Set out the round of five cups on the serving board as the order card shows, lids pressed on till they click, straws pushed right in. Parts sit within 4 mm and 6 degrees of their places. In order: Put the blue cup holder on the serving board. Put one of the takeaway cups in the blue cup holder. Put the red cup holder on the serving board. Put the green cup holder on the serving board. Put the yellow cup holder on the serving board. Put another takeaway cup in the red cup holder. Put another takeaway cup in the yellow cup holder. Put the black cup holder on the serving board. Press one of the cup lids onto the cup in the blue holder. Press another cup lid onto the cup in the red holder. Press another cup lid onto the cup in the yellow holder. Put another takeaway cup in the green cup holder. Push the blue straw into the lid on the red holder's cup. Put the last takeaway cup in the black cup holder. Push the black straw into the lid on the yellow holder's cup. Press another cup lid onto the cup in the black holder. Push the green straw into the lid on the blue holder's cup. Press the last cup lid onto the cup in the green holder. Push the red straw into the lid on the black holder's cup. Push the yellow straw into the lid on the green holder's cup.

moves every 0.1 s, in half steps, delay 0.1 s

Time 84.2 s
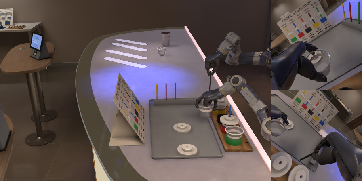C523 R610664695493600499401493487000t515538624i516556625m507545564r490542558l479541552e660657762 L598699651481596520597522488085t515503625i524399626m506406626r490458557l478458552e654693571

R551478436498496499500e487426491 L610502513498506499500e515520501
R541482447501496498500e488438487 L593502511e509516505
R529486461e492450489 L570502509501504498500
R514492480498498499500e498476495 L538502506
R505498496e504494502 L513500502
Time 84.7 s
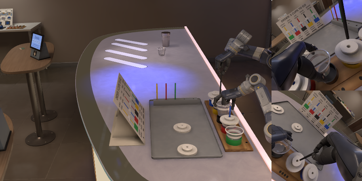C523 R620660683493600499401493484000t515538624i516556625m507545564r490542558l479541552e658642759 L619699654482596521596522484085t515503625i524399626m506406626r490458557l478458552e657697572

R502500501e502500501 L502500501498500499500
hold
L503498499
L504498497503500499500
L505500498514500498500
